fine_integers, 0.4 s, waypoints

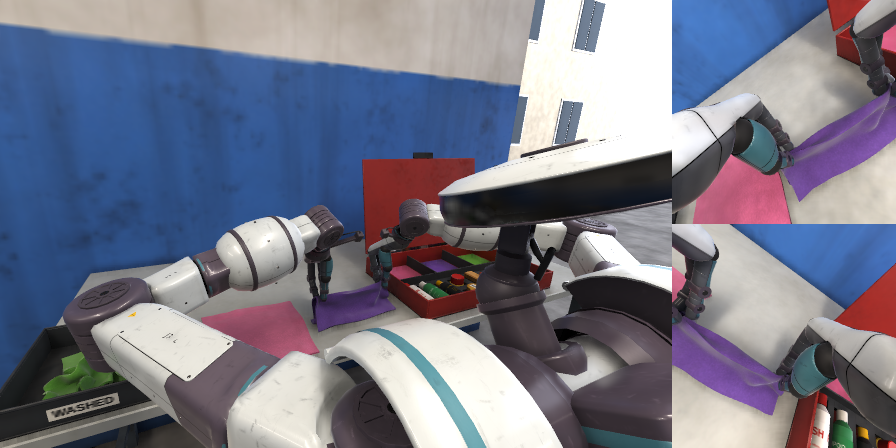R 730 -176 904, -10 4 -99, 99 7 -10, 0, tips 15 43 154, 27 62 154, 6 64 155. L 731 27 905, -10 -3 -99, -99 7 10, 2, tips 22 -40 155, 31 -64 155, 6 -62 154. Base. Camera -59 343 1361, 87 -40 -28, -41 -91 2
73037,-17584,90390,-20727,-22219,660,0,1474,4338,15354,2693,6189,15446,570,6423,15488,73071,2680,90499,20833,-22215,-675,239,2241,-4020,15450,3081,-6389,15530,559,-6209,15431,0,0,0

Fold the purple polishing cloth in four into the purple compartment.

76267,-17640,87984,-20456,-21885,1300,0,2372,7373,14239,2830,4376,14615,667,5432,14972,76405,2632,88103,20565,-21916,-1228,0,2282,-6036,14843,2865,-5191,15031,610,-5725,15181,-12,10,-2
